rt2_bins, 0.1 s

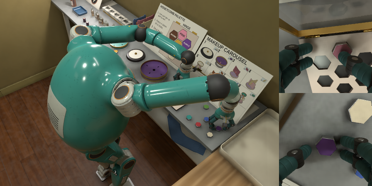R 445 -415 816, 0 1 -100, -69 72 1, 41, tips 0 -29 145, 12 29 146, -12 29 146. L 459 -105 842, 2 10 -100, -17 -98 -10, 37, tips 0 27 146, 12 -27 147, -12 -26 146. Base. Camera -299 -774 1850, 39 56 -73, 81 -58 -1

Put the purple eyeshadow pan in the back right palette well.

0 128 128 128 128 128 128 170 128 128 128 128 128 128 128 128 128 128 128 128 128 128 128 172 128 128 128 128 128 128 128 128 128 128 128 128
